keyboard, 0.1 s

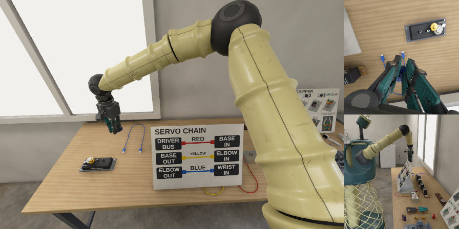R -282 462 504, -2 100 3, -91 -3 41, 12. Base. Head -6 37. Camera 1493, 0 60 80, 100 0 0

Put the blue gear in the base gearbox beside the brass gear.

> a17 f10 s15 q1 x4
